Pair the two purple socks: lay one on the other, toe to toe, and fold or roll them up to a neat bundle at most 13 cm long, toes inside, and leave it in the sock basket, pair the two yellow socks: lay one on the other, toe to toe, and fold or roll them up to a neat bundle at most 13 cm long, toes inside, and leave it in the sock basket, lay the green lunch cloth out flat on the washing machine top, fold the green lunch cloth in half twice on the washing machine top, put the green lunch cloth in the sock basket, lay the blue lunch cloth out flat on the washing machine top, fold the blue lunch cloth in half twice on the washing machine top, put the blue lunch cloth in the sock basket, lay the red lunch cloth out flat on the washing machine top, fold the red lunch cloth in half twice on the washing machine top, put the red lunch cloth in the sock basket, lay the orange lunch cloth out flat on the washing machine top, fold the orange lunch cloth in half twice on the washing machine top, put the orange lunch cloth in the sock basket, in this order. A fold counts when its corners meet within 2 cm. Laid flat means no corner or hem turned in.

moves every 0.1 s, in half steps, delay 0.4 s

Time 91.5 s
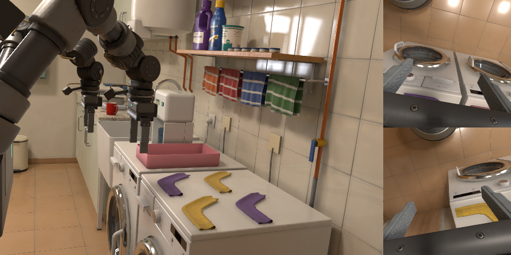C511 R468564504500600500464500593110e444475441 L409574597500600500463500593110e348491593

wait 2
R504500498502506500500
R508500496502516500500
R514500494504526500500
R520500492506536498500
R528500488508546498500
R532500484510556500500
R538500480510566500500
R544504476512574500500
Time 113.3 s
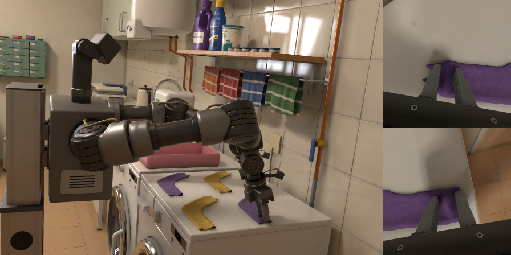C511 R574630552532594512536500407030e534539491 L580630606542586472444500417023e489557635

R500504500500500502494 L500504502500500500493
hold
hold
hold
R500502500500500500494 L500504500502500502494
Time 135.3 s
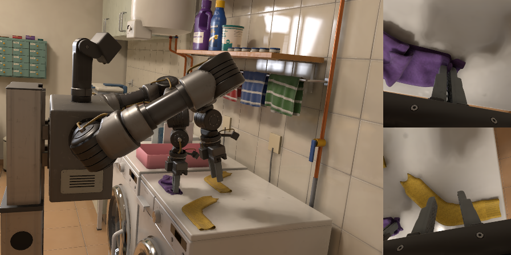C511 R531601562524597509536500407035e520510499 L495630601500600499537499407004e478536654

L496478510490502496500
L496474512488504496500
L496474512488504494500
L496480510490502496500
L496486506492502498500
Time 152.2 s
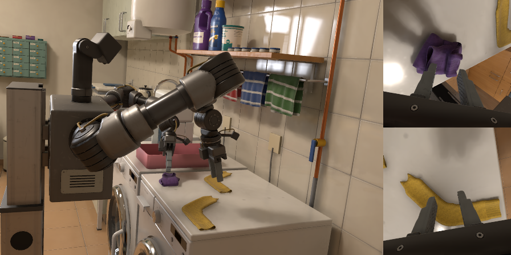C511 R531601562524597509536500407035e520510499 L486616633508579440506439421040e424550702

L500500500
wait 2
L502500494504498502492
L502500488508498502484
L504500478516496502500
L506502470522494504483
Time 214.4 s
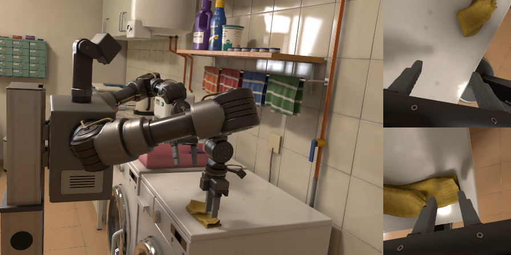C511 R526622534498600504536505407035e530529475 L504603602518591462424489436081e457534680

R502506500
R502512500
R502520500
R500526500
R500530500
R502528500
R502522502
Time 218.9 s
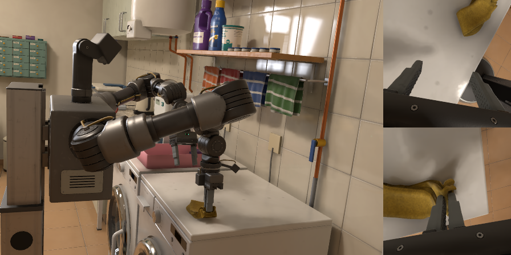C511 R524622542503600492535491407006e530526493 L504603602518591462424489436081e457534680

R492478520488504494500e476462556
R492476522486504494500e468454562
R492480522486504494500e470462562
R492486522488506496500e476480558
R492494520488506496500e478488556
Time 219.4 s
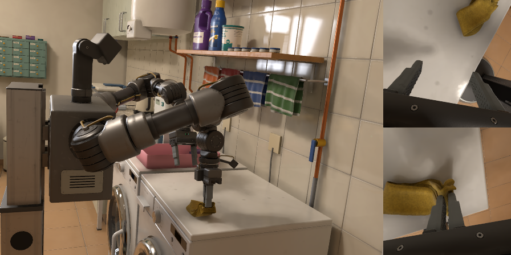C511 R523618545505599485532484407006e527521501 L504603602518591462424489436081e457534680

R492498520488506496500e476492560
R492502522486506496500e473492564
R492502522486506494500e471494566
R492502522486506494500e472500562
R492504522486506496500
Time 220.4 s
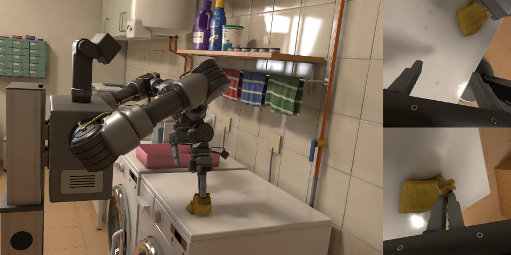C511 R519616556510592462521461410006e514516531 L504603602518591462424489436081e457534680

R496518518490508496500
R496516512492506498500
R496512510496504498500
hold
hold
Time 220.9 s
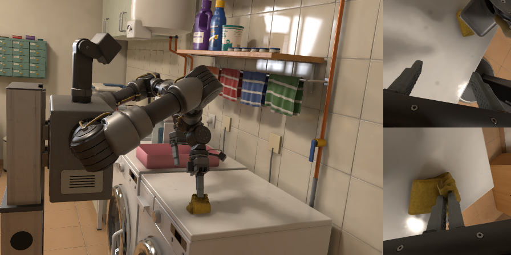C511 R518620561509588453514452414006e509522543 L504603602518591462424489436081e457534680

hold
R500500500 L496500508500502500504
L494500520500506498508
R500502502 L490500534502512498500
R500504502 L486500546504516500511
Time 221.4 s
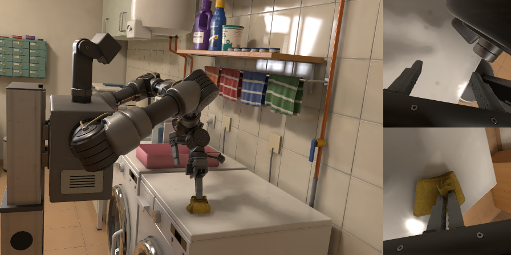C511 R517621562509587451512450414006e508524546 L504603602518591462424489436081e457534680

R500508504502500500500 L484500556506518500500
R500512506 L482500560506520500504
R498512506504502502500 L482500558504520498500
R498512506 L484500552504518498504e466494520
R500510504504500500500 L488500540504514500500
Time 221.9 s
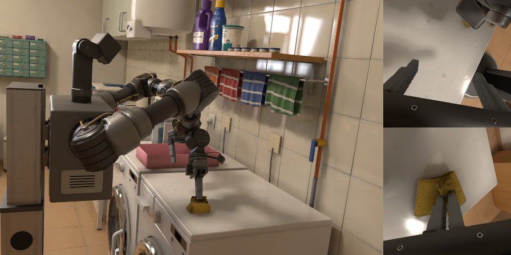C511 R517622562509587451512450414006e509524546 L501603612515592463418491444093e451534685

R500508502502498500503 L492500526504510500500
L496500514
R500500496500500500509
R500498494
R502496492500500500507
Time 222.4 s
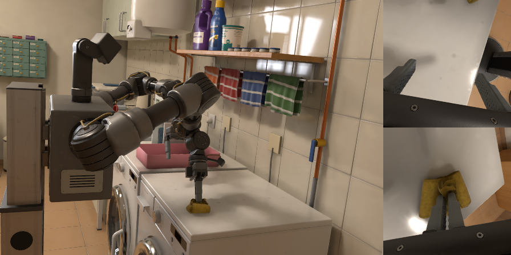C511 R517625564509588453512453413006e510526546 L498603623511593464410493456101e444534690

R502496492
R500496494502500500500
R498496500504502500500
R498494506508502502500
R498494512514502502500
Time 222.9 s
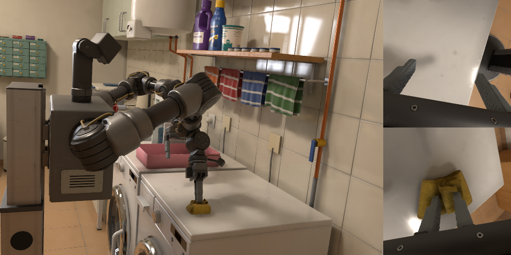C511 R517624562508588453513453413022e510526545 L498603624511593464410494457101e443534690

R498494516520502502500
R496494520524504504500
R496494522526504504500
R494496522524502504500
R494496522520502504500
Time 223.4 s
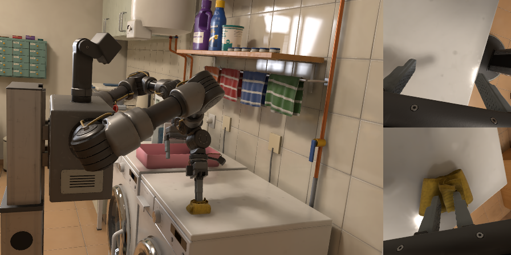C511 R517623564507592462512461409022e513524540 L498603624511593464410494457101e443534690

R494498524518502502500
R494498526516500502500
R494500528514500502500
R494500530512500504500e502500494
R494500530512500502500
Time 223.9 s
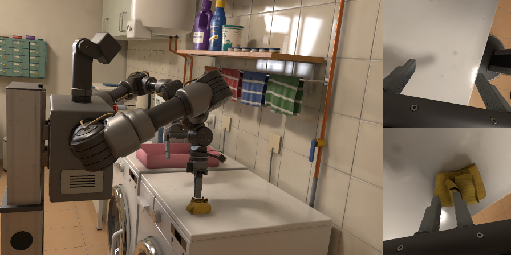C511 R516622570504598480510480403022e518523530 L498603624511593464410494457101e443534690

R494498526512500502500
R494500522510500502500
R498498516508500502500
R500492510506498502500
R502482506506496502500
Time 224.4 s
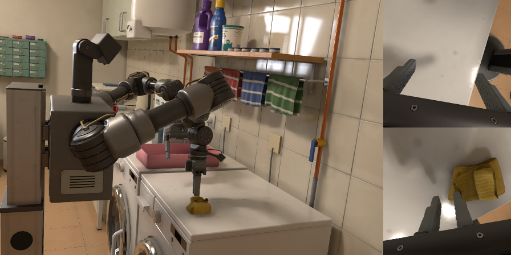C511 R514622577502600491511491401022e519523529 L498603624511593464410494457101e443534690

R504470504506494500500
R504460504506492500500
R504456502504492500500
R504456502502492502500
R502464502502494502500
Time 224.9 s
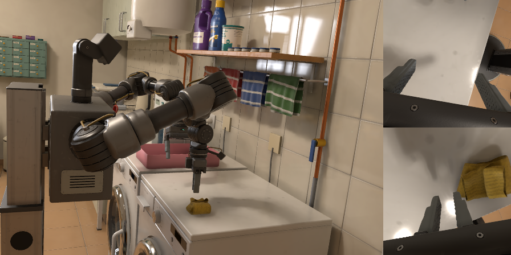C511 R514619580500600497513497401022e520522526 L498603624511593464410494457101e443534690

R500474502502496500500
R500488500
R500496500500498500500
hold
hold
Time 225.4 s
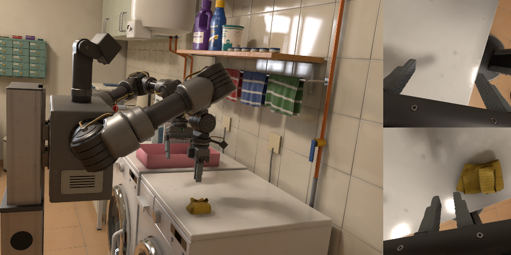C511 R515609581500600500519500402022e518516523 L498603624511593464410494457101e443534690

hold
R502500490500500500497
R504502480
R508502464500498500494
R510504450500498500491e512492456
R512504438500498500500
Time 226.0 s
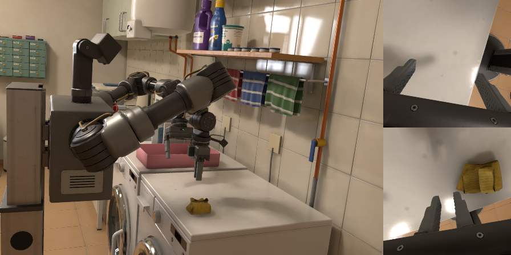C511 R515609581500600500520500402022e518516522 L498603624511593464410494457101e443534690

R513504432500498500497
R513506432
R513508434500498500495
R510510442
R508510452500498500500
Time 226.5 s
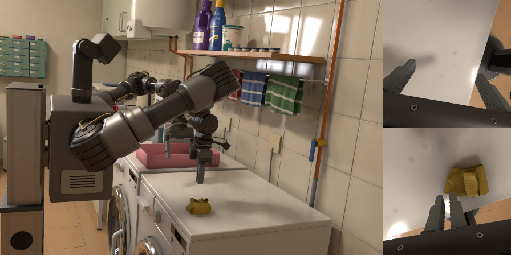C511 R517610570500600500521500402004e522515510 L498603624511593464410494457101e443534690

R506516464 L498500500
R504524470
R504534476e510516488
R504540478
R502536484
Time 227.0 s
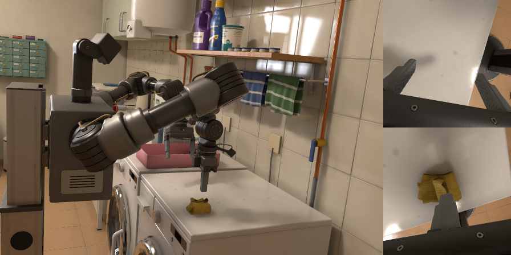C511 R520612555500600500523500403000e525517498 L498603624511593464410494457101e443534690

R500528490
R498518502
R496510512
R492506524
R490504532
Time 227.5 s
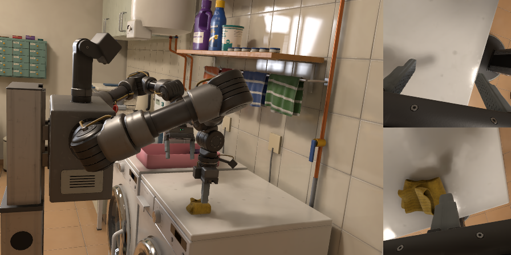C511 R521620550500600500523500403000e528522495 L498603624511593464410494457101e443534690

R488502536
R490500536
R490500536
R490502536
R488502538
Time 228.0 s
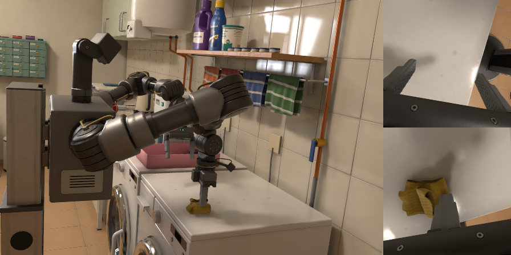C511 R519623554500600500523500403000e528523502 L498603624511593464410494457101e443534690

R488500540
R490500540e488498540
R494500536
R496500526
R500498518
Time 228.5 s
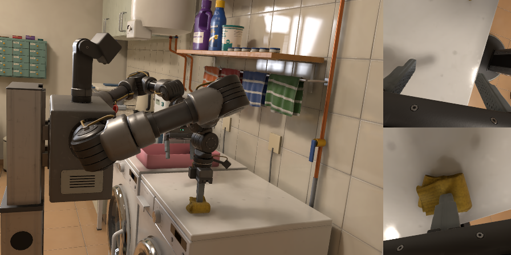C511 R517623564500600500523500403000e526524511 L498603624511593464410494457101e443534690

R504492510
R506482504
R508466502
R510456500
R510452500
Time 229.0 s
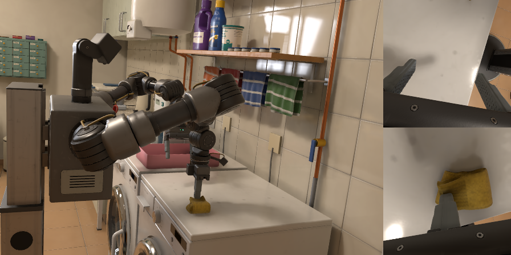C511 R516623571500600500523500403000e524524517 L498603624511593464410494457101e443534690

R508452502
R506462502
R504472500
hold
hold
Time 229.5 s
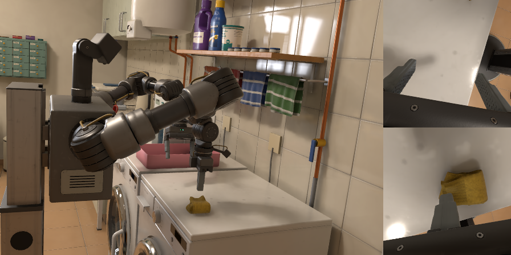C511 R518615571500600500523500403000e523519515 L497603624511593464410494457101e443534690

R500500500
hold
hold
R502498496500502500510
R508496492502502498508
R514492486506506496500
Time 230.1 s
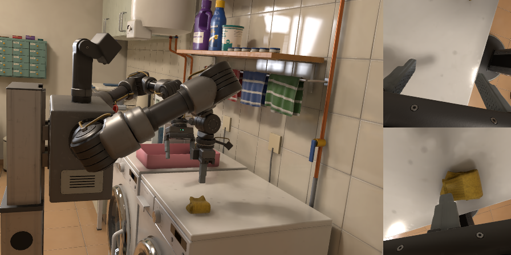C511 R519609572500600500523500403000e521516513 L498603624511593464410494457101e443534690

R522490480508508492500
R528488472510512490503
R534486468514514490505e504488440 L500500498
R538482462516518488500e503488430 L502500494500502500500
R544478456516520486500 L504502486
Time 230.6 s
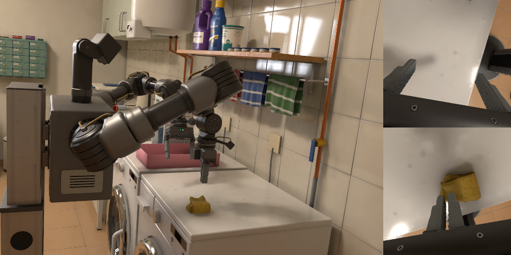C511 R521607569503600503519503402006e522515509 L498603624511593464410494457101e443534690

R548478452518520484500 L508502472500504500500
R552476450520522482505 L514504462502504500503
R554474448520524482500 L518506450502506500500
R556474446522524482503 L520508440502506500500
R558472444522524482500 L521510432502508498500
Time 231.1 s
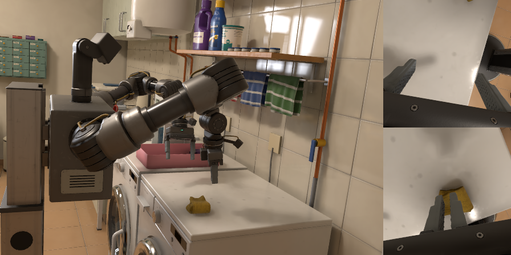C511 R532603559516598515505515401011e523513491 L498603621510593464409494458101e446534689

R558472444522524482500e483508412 L523512426502508498500
R558470442522526482500 L525512420504510498500
R556472444522524480505 L527512418504510498503e561492430
R556472444520524480500 L527514416504510498500
R554474446520524482503 L527516416502510498504
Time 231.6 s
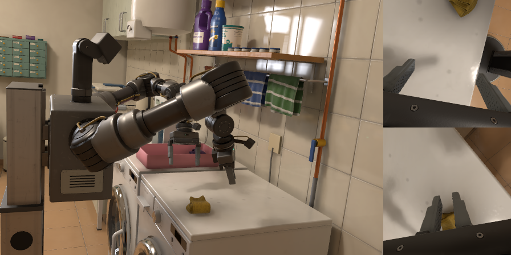C511 R546596546535589528488534407019e521515468 L504606606508593465407495464104e459533678

R550474450518522484500 L525518418502510500500
R546476454518520486500 L525518422502510500500
R542478458516518486500 L523518428502510498500
R538480460514516486505 L521518434502510498500
R530482468512514488500e486512468 L518518442502508498500
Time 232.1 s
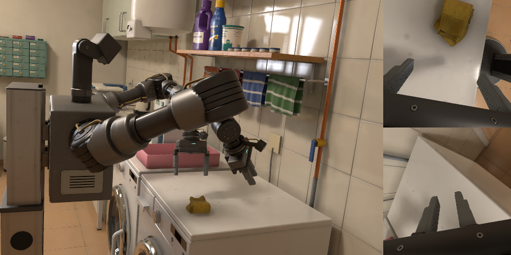C511 R560589532555577534477553418027e517521450 L510610585506594468404496472108e474533659

R524486474510512492503 L516520450502508498503
R516490484506508494500 L512520462502506498500
R512494488504504496500 L508520474500504498500
R506496496502502498500 L504522484500504498500
L502528490500504498500
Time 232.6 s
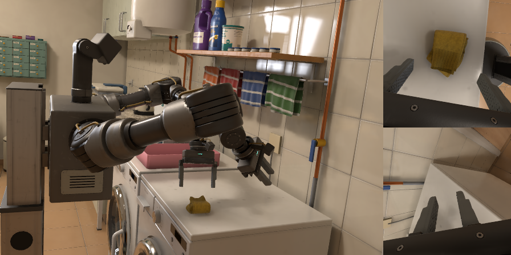C511 R569584522567566534472564429035e513525440 L516614568504595469402498480108e483536643

L500536492500504498500
L500540494
L500542496500502498500
L500538496
L500530496500502500500
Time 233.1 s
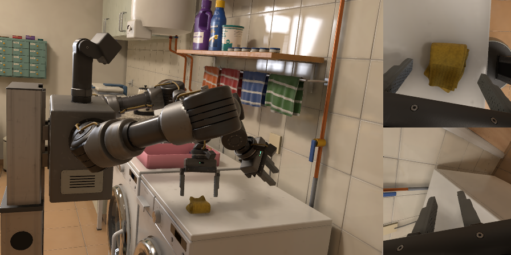C511 R570583521569564534472566431035e513527438 L517621564504595470401499484110e486540638

R498500500 L498520498500502500500
L500510500
hold
hold
hold
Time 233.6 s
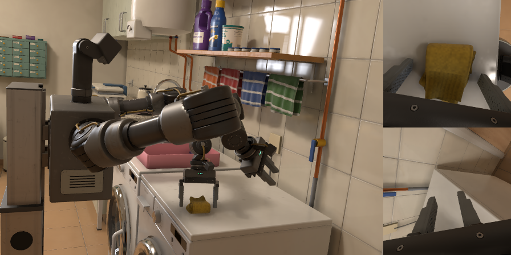C511 R570584521569564534472566430035e513527438 L517630563504595470401500485110e487546637

L500498500500500500490
hold
hold
L498500500
L498500500500500500490
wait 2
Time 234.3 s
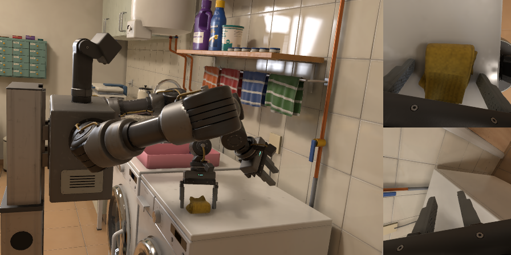C511 R570584521569564534472566430035e513527438 L517630563504595470401500485100e487546637

hold
L500500500500500500490
hold
hold
hold
L500500500500500500490
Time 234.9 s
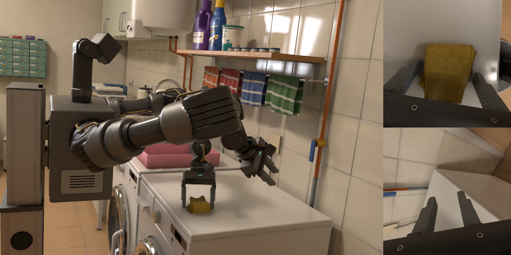C511 R570584521569564534472566430035e513527438 L517630563504595470401500485090e487546637

hold
hold
L500500500500500500497
hold
hold
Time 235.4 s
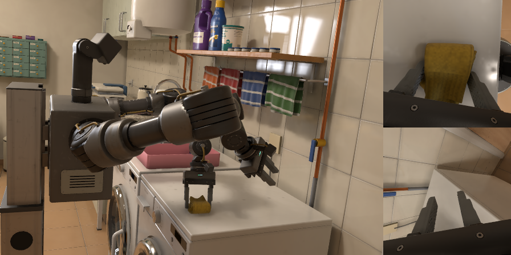C511 R570584521569564534472566430035e513527438 L517630563504595470401500485070e487546637

L500500500500500500490
L500500500500500500490
hold
hold
L498498502500500500490
